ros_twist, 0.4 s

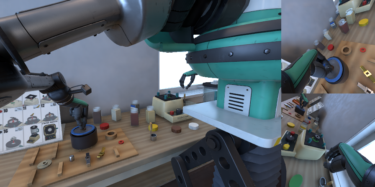R 540 -270 150, 12 24 -96, 42 87 26, 10, tips 15 35 124, 21 59 125, 4 60 125, -12 60 122, -27 62 109. L 361 401 88, 0 0 -100, -87 50 0, 0, tips 15 -39 124, 17 -53 125, 7 -45 63, -10 -42 56, -22 -41 51. Base. Camera -214 372 343, 90 -36 -24, -38 -92 -3

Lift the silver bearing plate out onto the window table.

right_twist: {linear: {x: 0.000, y: 0.000, z: 0.000}, angular: {x: 0.00, y: 0.00, z: 0.00}}
right_gripper: {position: 0.010}
right_thumb: {thumb_x: 0.000, thumb_y: 0.000, thumb_z: 0.000}
right_index: {index_x: 0.000, index_y: 0.000, index_z: 0.000}
right_middle: {middle_x: 0.000, middle_y: 0.000, middle_z: 0.000}
right_ring: {ring_x: 0.000, ring_y: 0.000, ring_z: 0.000}
right_little: {little_x: 0.000, little_y: 0.000, little_z: 0.000}
left_twist: {linear: {x: 0.001, y: -0.030, z: 0.045}, angular: {x: 0.00, y: 0.00, z: 0.00}}
left_gripper: {position: 0.000}
left_thumb: {thumb_x: 0.000, thumb_y: 0.000, thumb_z: 0.000}
left_index: {index_x: 0.000, index_y: 0.000, index_z: 0.000}
left_middle: {middle_x: 0.000, middle_y: 0.000, middle_z: 0.000}
left_ring: {ring_x: 0.000, ring_y: 0.000, ring_z: 0.000}
left_little: {little_x: 0.000, little_y: 0.000, little_z: 0.000}
cmd_vel: {linear: {x: 0.000, y: 0.000}, angular: {z: 0.000}}
